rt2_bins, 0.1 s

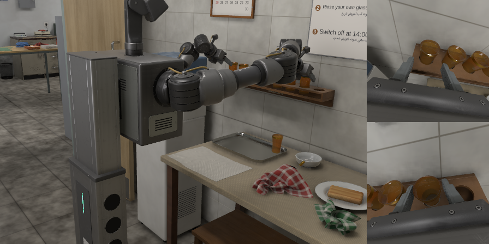R 867 -183 380, 85 8 -53, 9 -100 0, 62. L 806 274 399, 85 -1 -53, -1 -100 0, 62. Base. Camera -635 -1086 689, 61 73 -31, 77 -64 2

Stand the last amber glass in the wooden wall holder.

0 126 128 129 128 128 128 111 128 128 128 128 128 128 111 128 128 128
